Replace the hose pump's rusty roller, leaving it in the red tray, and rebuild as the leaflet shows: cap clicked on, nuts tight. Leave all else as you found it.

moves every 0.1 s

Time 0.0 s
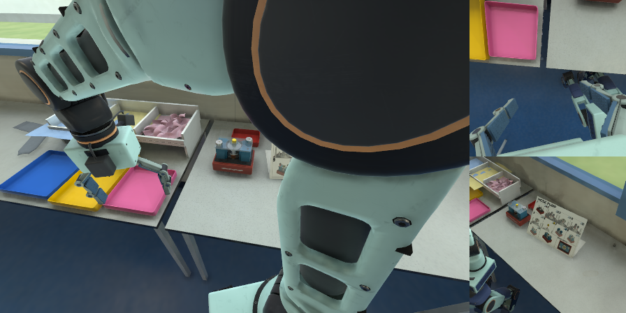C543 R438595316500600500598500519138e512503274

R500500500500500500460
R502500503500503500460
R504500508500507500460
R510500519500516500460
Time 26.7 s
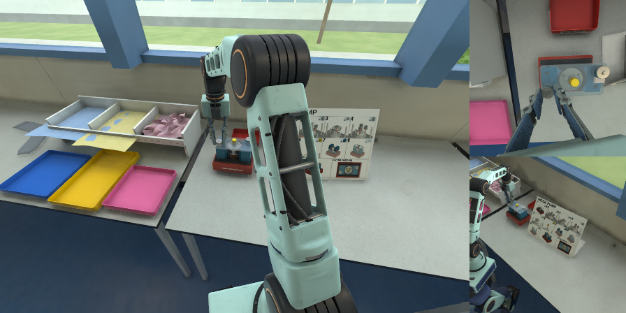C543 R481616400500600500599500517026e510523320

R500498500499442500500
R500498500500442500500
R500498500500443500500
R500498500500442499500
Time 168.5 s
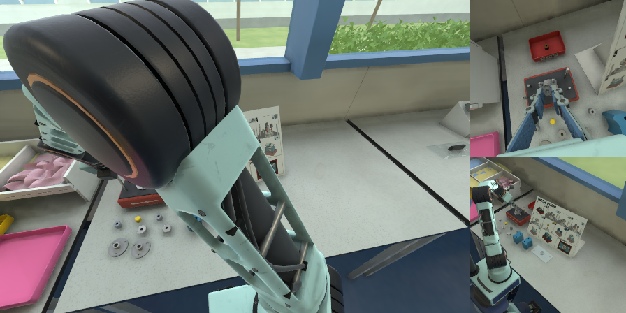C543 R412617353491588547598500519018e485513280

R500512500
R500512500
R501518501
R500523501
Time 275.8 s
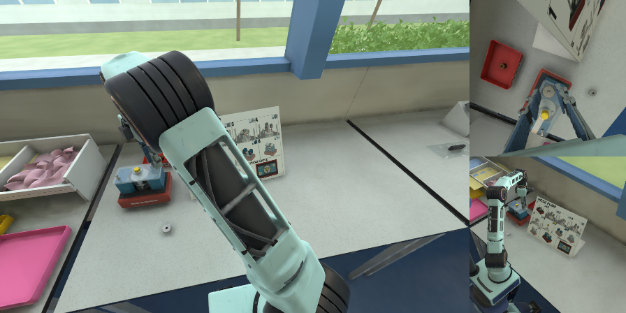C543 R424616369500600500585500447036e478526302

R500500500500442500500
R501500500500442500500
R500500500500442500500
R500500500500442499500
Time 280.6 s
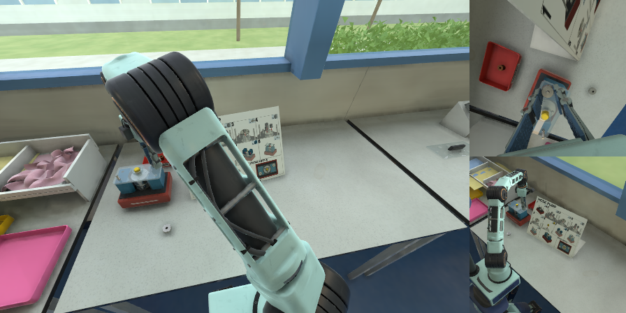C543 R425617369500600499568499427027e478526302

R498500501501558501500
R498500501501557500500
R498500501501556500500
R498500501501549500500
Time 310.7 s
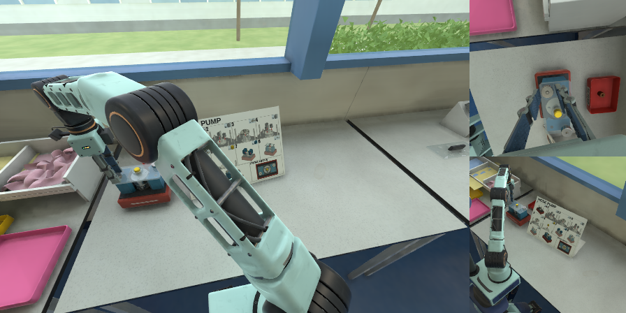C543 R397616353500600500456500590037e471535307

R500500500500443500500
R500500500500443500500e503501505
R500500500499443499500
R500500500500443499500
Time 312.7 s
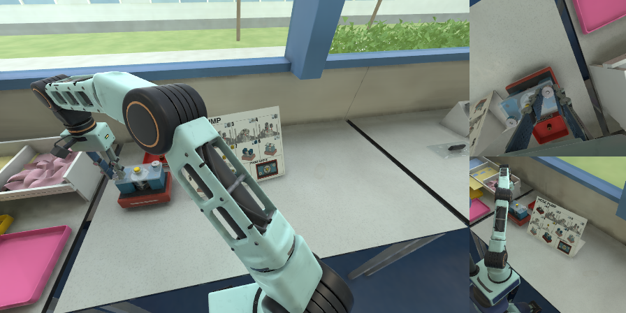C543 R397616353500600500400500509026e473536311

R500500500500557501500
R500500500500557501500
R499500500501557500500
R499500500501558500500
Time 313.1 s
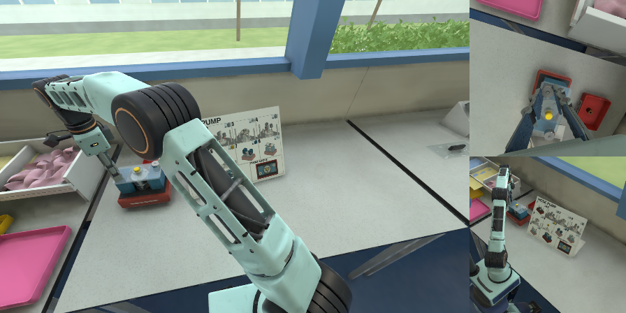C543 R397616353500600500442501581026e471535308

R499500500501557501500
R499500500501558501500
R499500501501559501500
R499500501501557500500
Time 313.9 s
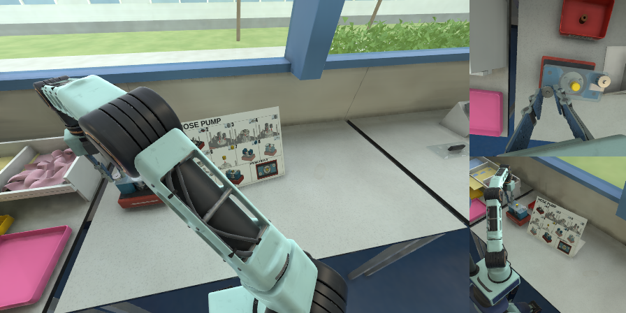C543 R397617353500600499589500545026e466536301

R499500501501558500500
R499500501501557500500
R500500501501557500500
R500500501501558500500
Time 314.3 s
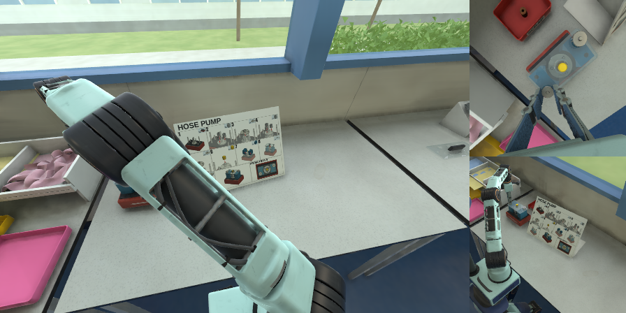C543 R397617353500600499592500461026e464536297

R500499501501557500500
R500499501501557500500
R500499501501556500500
R500499501501554500500
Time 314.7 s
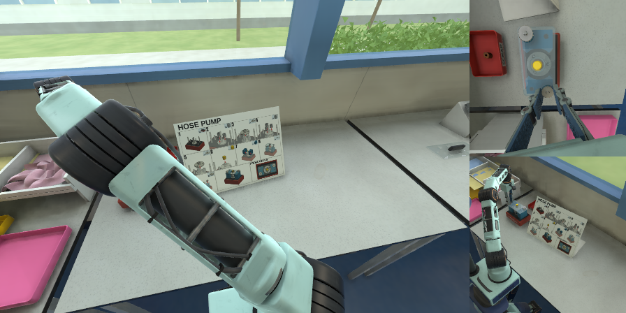C543 R397617353500600499532499405026e461537294

R500499501501543500500e493505492
R500499500501529500500
R500499500501514500500
hold
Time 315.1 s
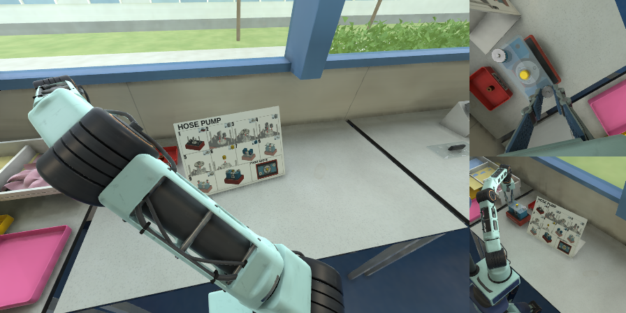C543 R397617353500600500486500401026e460538292

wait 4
R500498500
hold
hold
R500498500500500500515
R500498500500500500511
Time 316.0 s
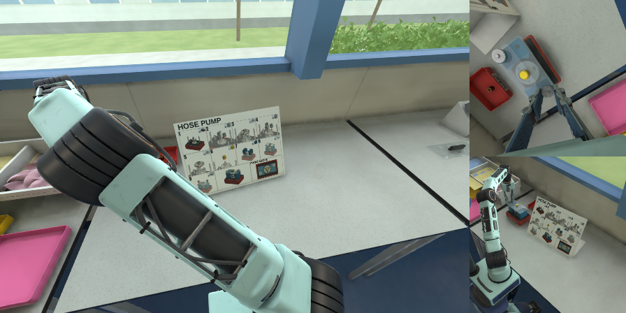C543 R397616354500600499486499401030e460538292

hold
R500501500
R500501500501495500500
R500501500500486500500
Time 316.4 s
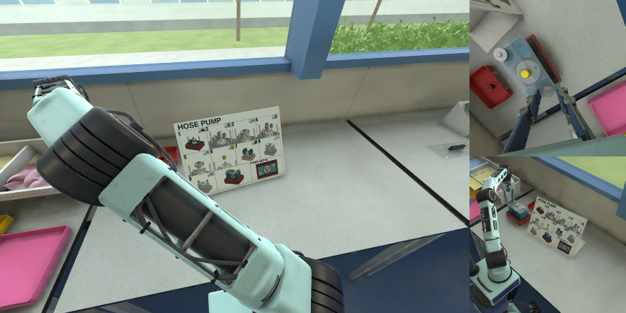C543 R397616354500600500492500400037e460538292

R500500499500472500500
R500500500500457499500
R500500500500447499500
R500500501500444500500
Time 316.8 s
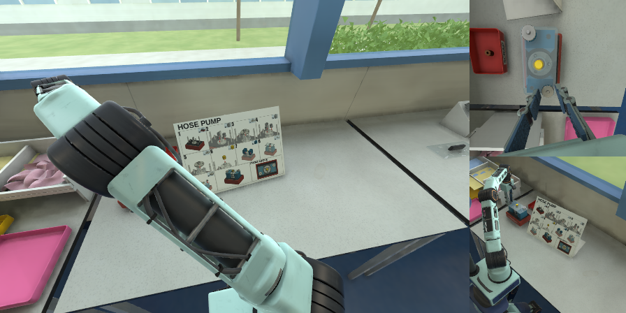C543 R397616353501600500554500416037e461537294

R500500501500442500500
R501500500500442500500
R500500500500443500500
R500500500500443500500
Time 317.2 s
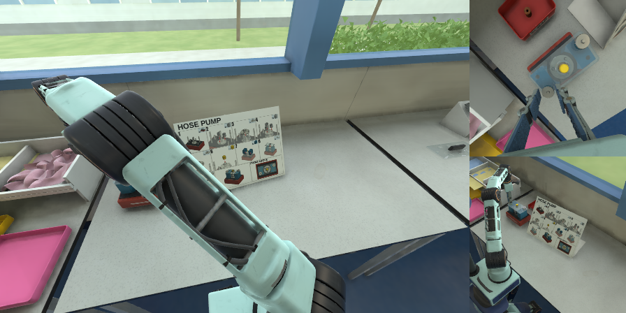C543 R397616353500600500599500487037e464536298

R500500500500443500500
R500500500500443499500
R500500500500443499500
R500500500499443499500e503501506
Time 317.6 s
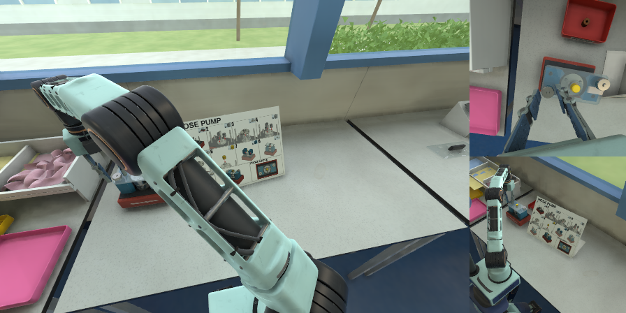C543 R397616353500600500574500567037e467535301

R500500500499443500500
R500501499500442500500
R500501500500443500500
R500500500500444499500
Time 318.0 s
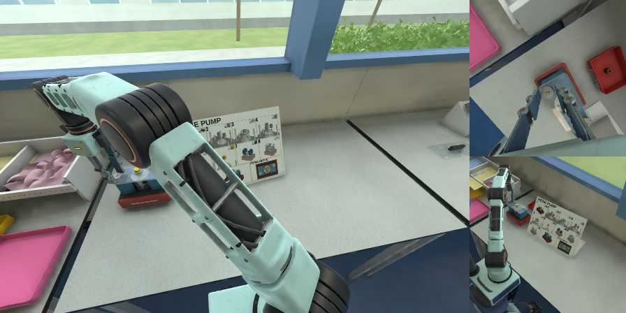C543 R397616353500600500498500600037e469535304

R500500501500443499500
R500500500500442500500
R500500500500443500500
R500500500500442500500
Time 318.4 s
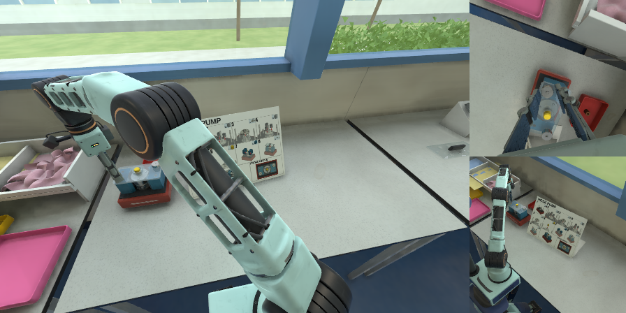C543 R396616353500600500423500563037e472535308

R500500500500443499500
R500500500500442499500
R500500500499442500500
R500500500499444500500
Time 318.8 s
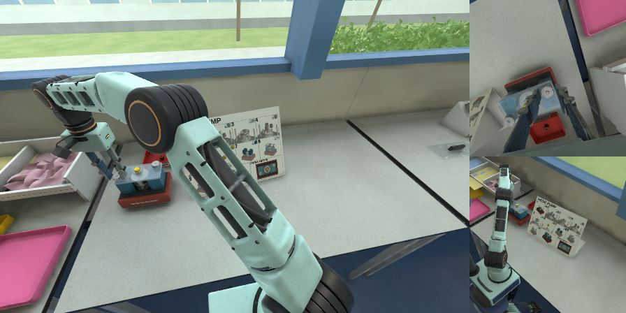C543 R397616353500600500402500482037e474536312

R500500500500452500500
R500500500500465500500
R500501500500479500478
R500501500500491500500
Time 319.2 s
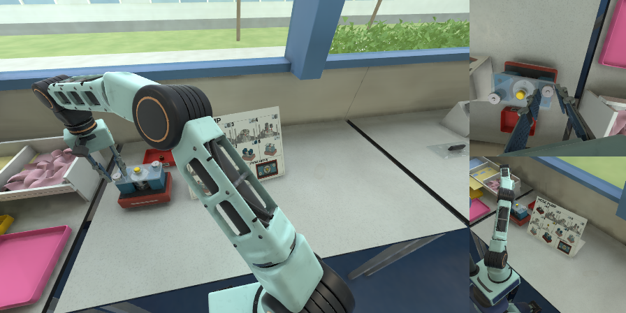C543 R396616353500600500420500441032e475537314

hold
hold
hold
hold
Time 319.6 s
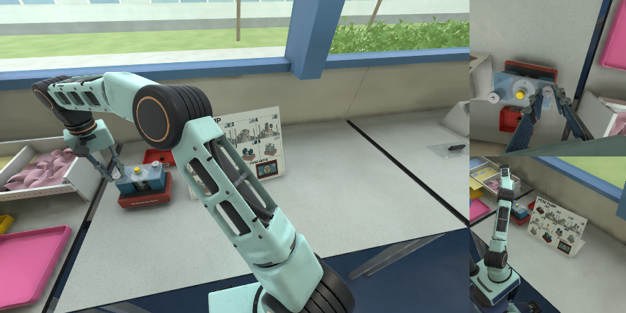C543 R396616353500600500420500440026e475537314

R500499500500506500500
R500499500500515500500
R500499500500528500500
R500499500500543500500
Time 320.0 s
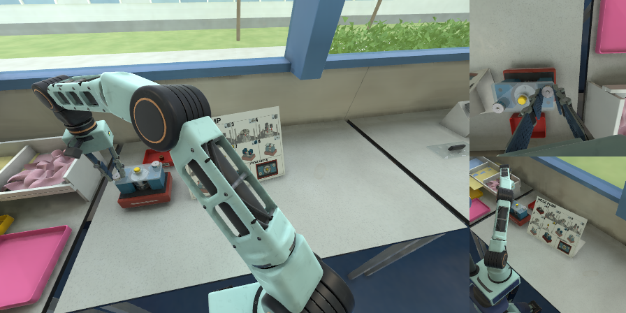C543 R397616353500600500406500467026e475537314

R500499500500554500500
R500499500500557500500
R500499500501557500500e493497488
R499499500501557500500
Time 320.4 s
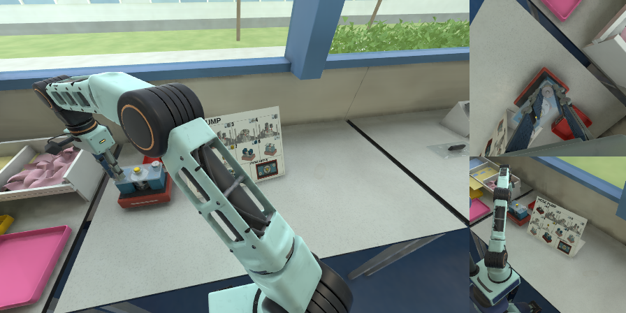C543 R397617353500600500413500550026e473536310

R499499500501558500500
R499499500501557501500
R499499500501557501500
R499499500501557500500
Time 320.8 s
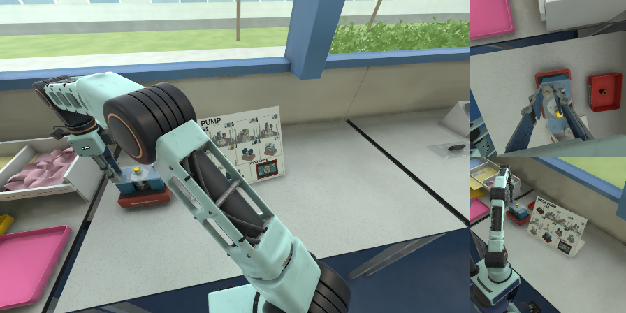C543 R397617353500600499481501598026e470535306

R498499500501557500500
R498499501501558500500
R498499501501557501500
R498499501501558501500
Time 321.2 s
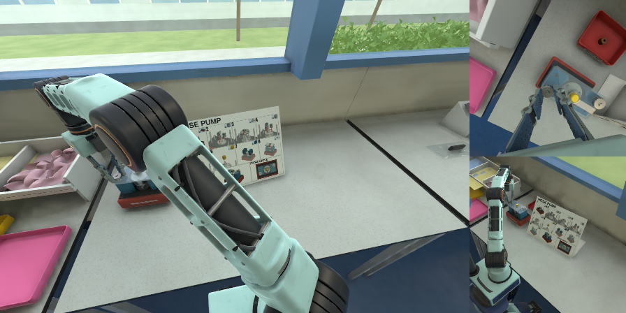C543 R397617353500600499562500578026e468535303

R498499501501558500500
R498499501501558500500
R499499501501557500500
R499499501502557500500e492501488
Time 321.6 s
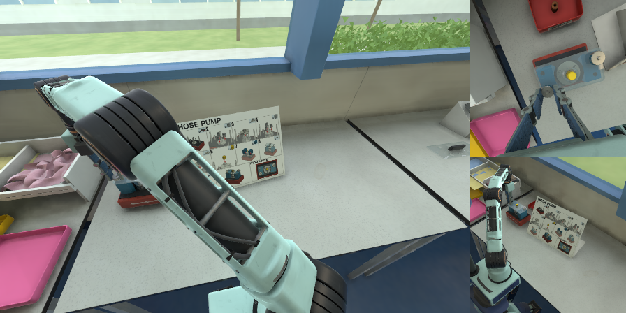C543 R397617353500600499600500505026e466536300

R499499501501558500500
R499499502501558500500
R499499501501558500500
R499498501501558500500
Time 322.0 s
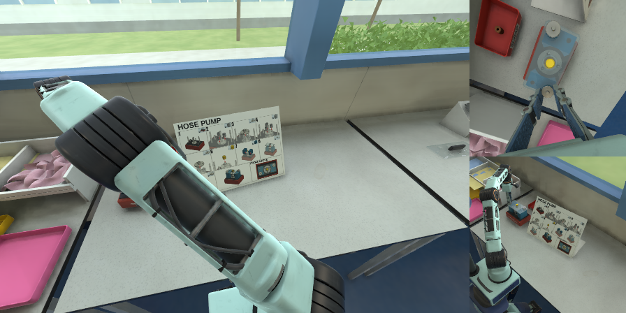C543 R397617353500600499568499426026e463537296

R500498501501557500500
R500498501501557500500
R500498501501548500500
R500498501501536500500
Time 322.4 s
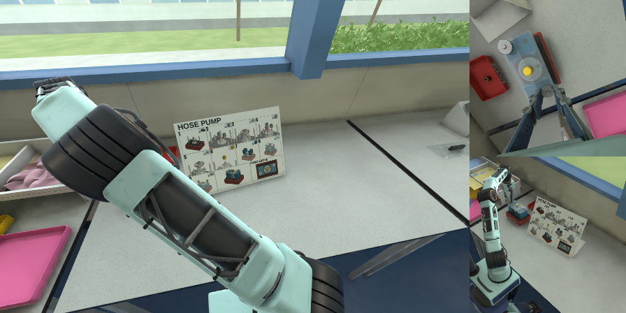C543 R397617353500600499498499400026e461538293

R500498501501521500500
hold
hold
hold
R500498500501500500515
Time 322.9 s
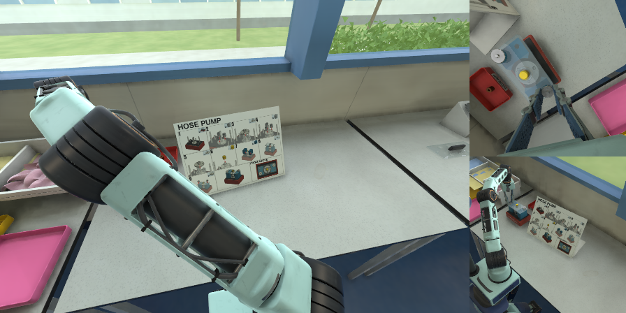C543 R397617353500600499485499401026e460538293

R500498500501500500511
hold
hold
R500501500500495499500
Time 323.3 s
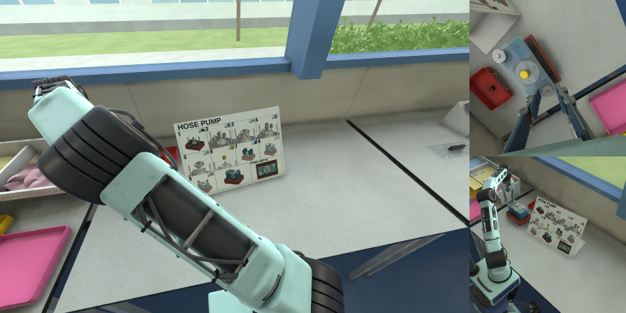C543 R397616354500600500485500401037e460538292

R500501500500486499500
R500501500500472500500
R501501500500456500500e503497503
R501500500500447500500
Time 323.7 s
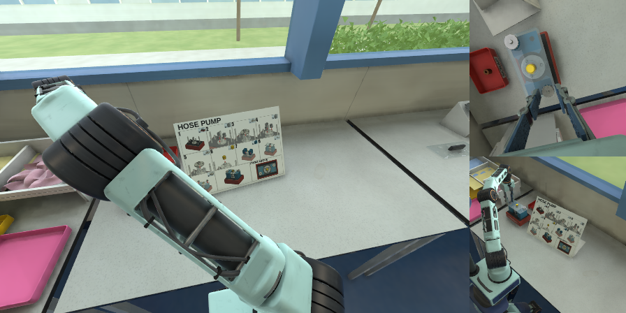C543 R397617354500600500526500403037e461537294

R499500499499443500500
R500499500500442499500
R501500501500443499500
R500500500500443500500
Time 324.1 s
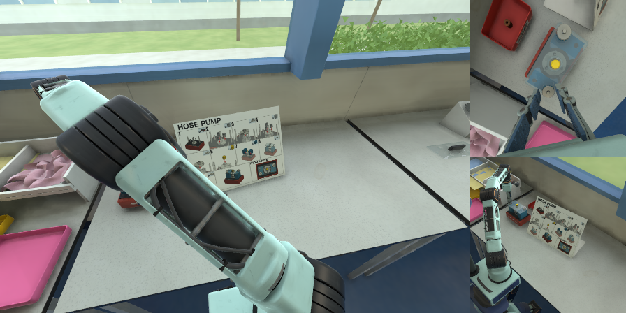C543 R397617354500600500590500456037e463536297

R500500500500442500500
R500500500500442500500
R500500500500443500500
R500500500500443499500
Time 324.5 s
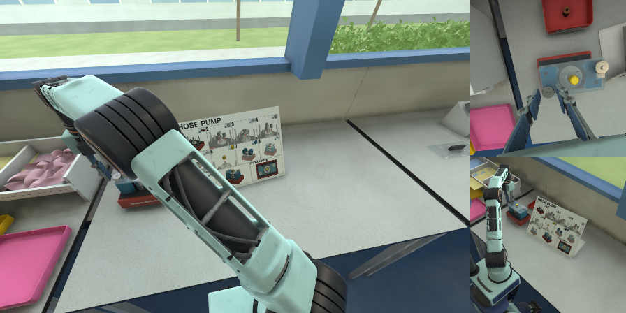C543 R397617353500600500592500540037e466535300

R501500500500443499500
R500501500499443499500
R500500500499442500500
R500500500500443500500
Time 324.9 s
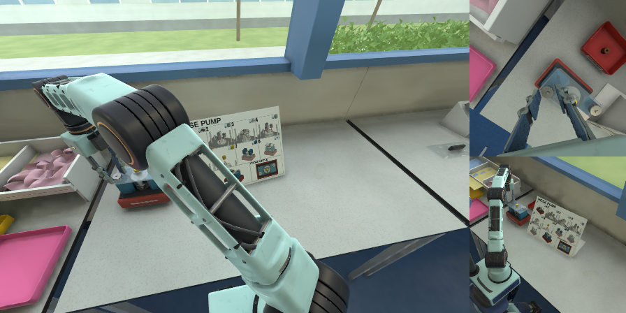C543 R397617353500600500530500595037e469535304

R500500500500442500500e504499505
R500500500500442500500
R500501500500442499500
R500500500500442499500
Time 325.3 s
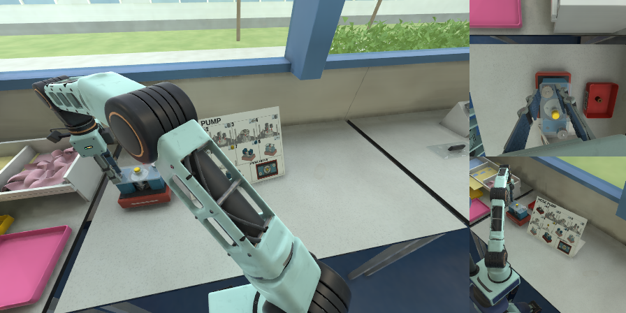C543 R397617353500600500447500585037e471535307

R500500500500442500500
R500500500500442500500
R500500500500443500500
R500501500500444499500
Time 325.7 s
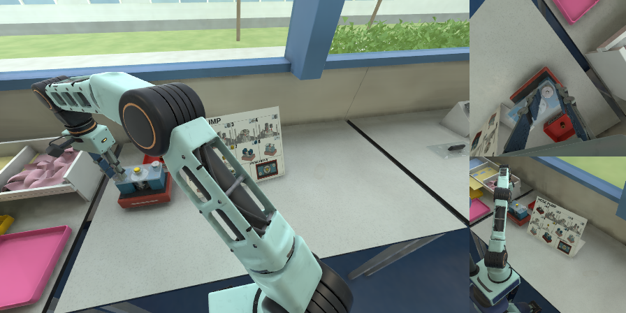C543 R396617353500600500401500515037e473536311

R500500500500443499500
R500500500499451500500
R500500500499464500500
R500500500500479500478
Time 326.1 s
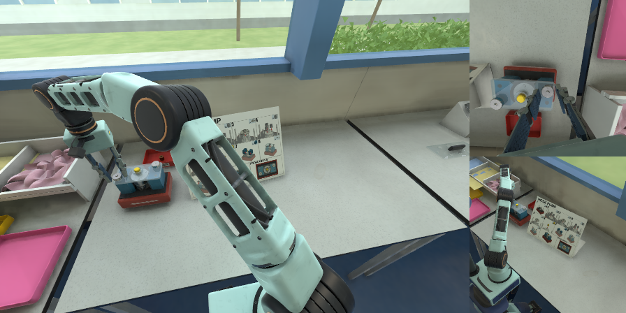C543 R396617353500600500415500447037e475537314

R500500500500491500500
hold
hold
hold
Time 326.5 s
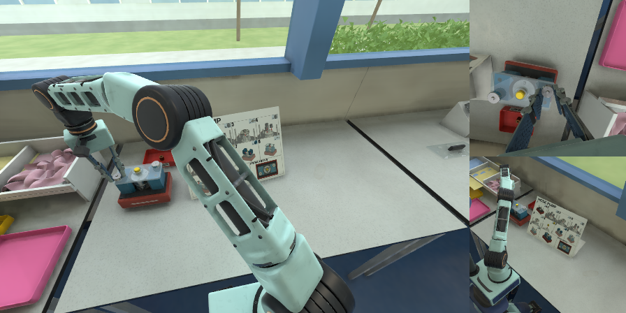C543 R396617353500600500420500440026e475537314

hold
R500500500500506500500
R500500500500515500500
R500500500500528500500
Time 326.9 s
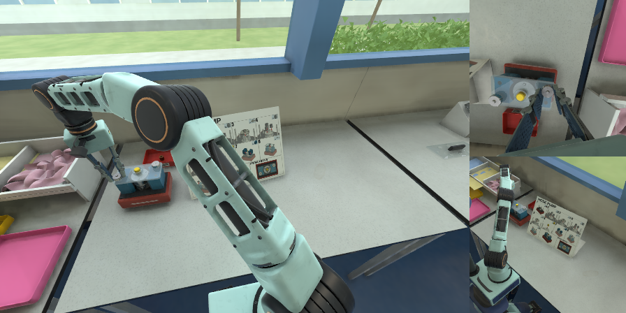C543 R397617353500600500414500449026e475537314

R500500500500543500500
R500500500501554500500
R500500500501556500500
R500500500501557500500
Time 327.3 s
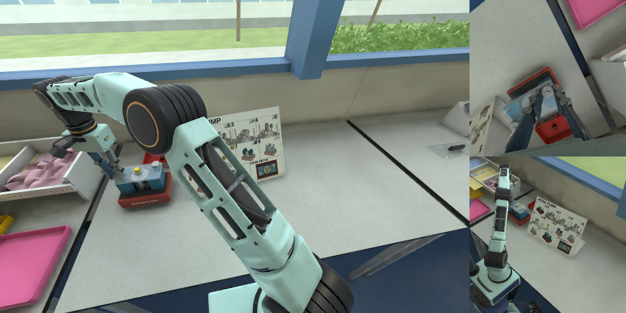C543 R397617353500600500402500519026e473536311

R499500500501558501500
R499500500501557501500
R499500500501557501500e492498488
R499500500501558501500
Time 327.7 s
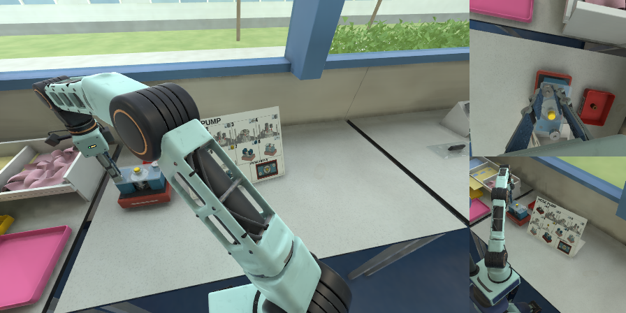C543 R397617353500600500451501587026e471535307

R499500500501557501500
R499500500501557501500
R499500501501558500500
R498500501501557500500
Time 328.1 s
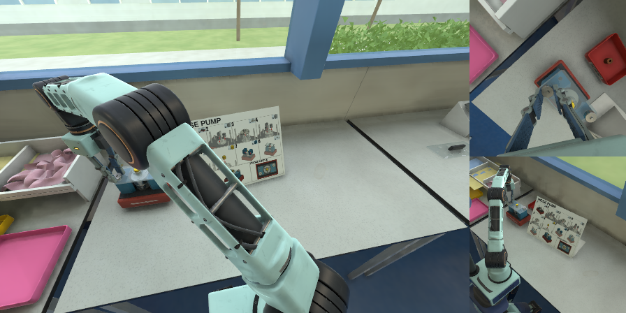C543 R397617353500600500533500594026e468535303

R498500501501558500500
R499500501501558501500
R499500501501557501500
R499500501501557500500
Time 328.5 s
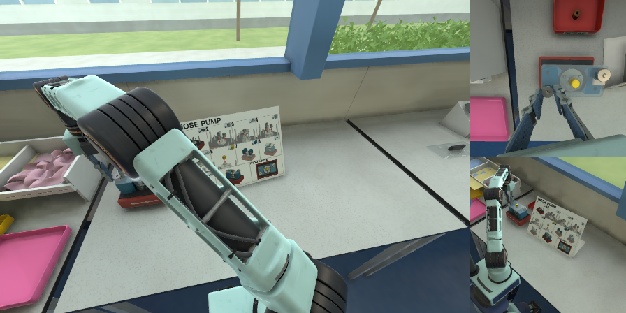C543 R397617353500600499594500535026e466535300

R499500501501557500500
R499500501501558500500
R499500501501558500500
R499500501501559500500
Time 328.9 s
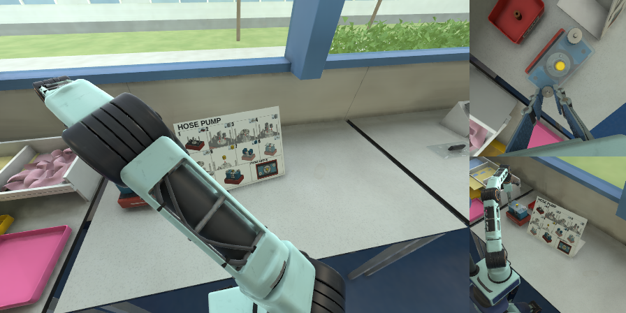C543 R397617353500600500588500453026e463536297

R499500501500559501500e492503490
R499500501500559501500
R500500501501559501500
R499500501501551500500
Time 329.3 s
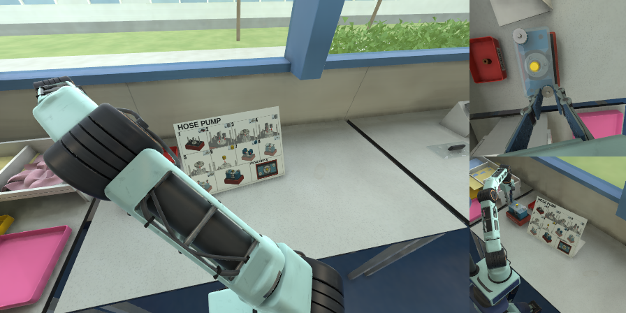C543 R397617353500600500522500402027e460538293

R499500501500537500500
R500500501500523500500
R501500500500510500500
R501500500
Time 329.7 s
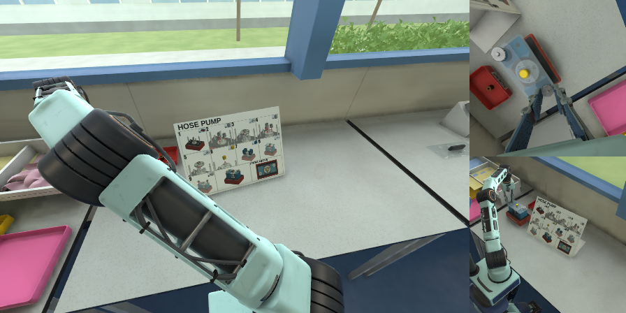C543 R396617354500600500487500401028e459539292

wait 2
R501499500
R501499500500501500515
R501498500500501500513
hold
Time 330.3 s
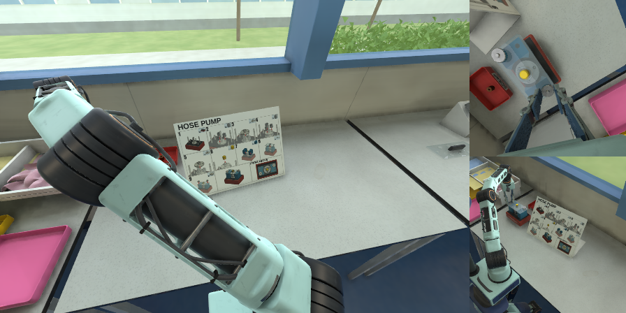C543 R397617354500600500486500401035e459539292

R500500500
R500499500
R500492500
R500482500
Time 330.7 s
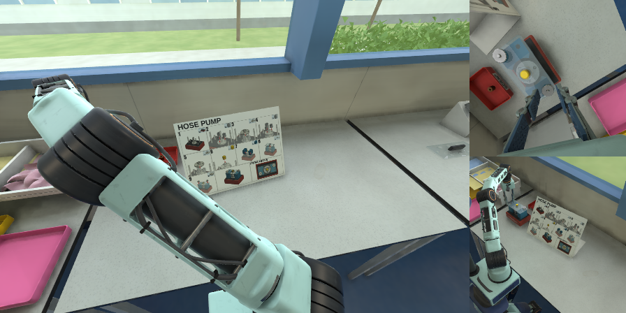C543 R397615354500600500486500401041e460538292

R501468499500499500500
R504457497500494500529
R513455492500479500500
R521461486500462500500
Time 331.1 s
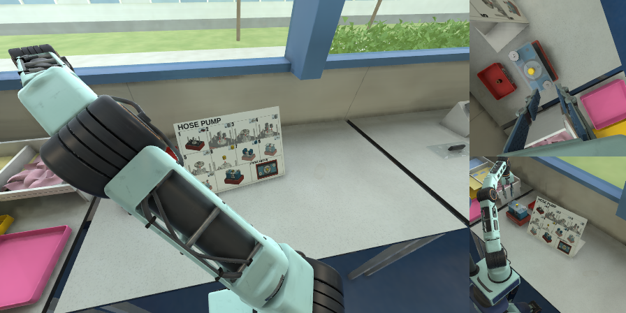C543 R399599352500600500500500400041e464533292

R526472481500453499500
R527481481500452499500
R521489486500463499500
R514493491500476500500
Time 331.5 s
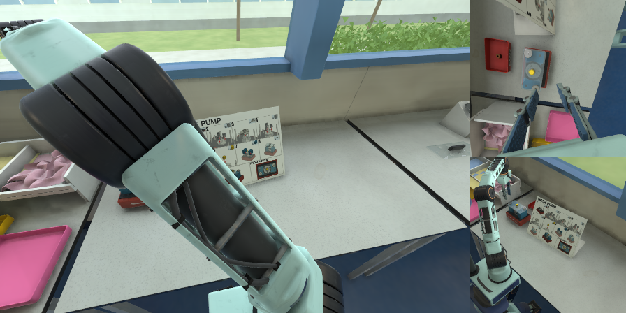C543 R409589345499600501560501420052e475521286

R506498496499488499500
hold
hold
hold
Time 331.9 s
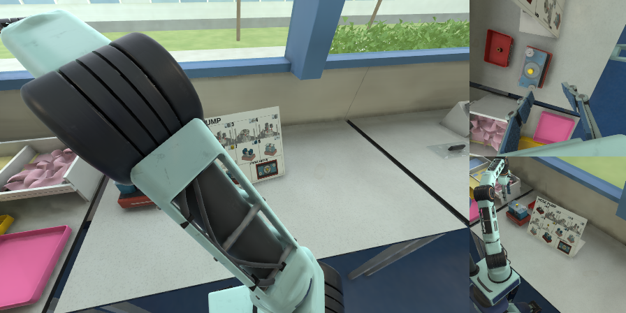C543 R411589344500600500569500427070e477519285

hold
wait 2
R500501500
hold
hold
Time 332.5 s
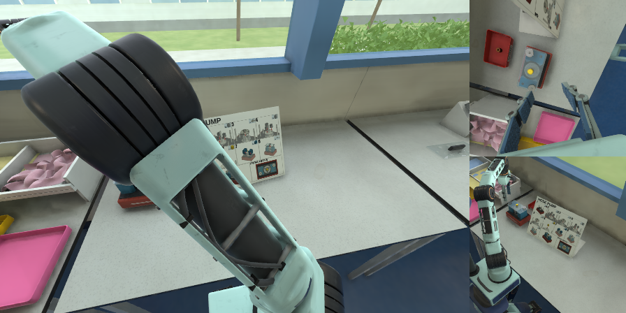C543 R411589344500600500568500427070e477520286

hold
hold
hold
hold
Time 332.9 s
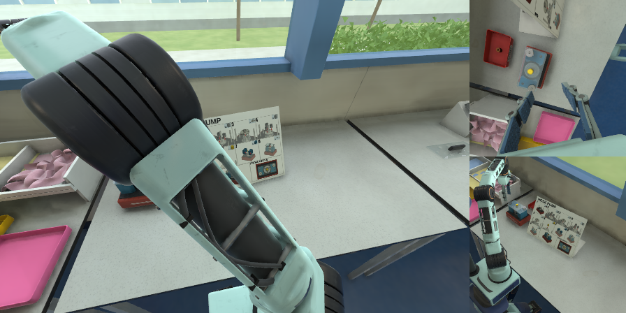C543 R411589344500600500568500427070e477520286

hold
hold
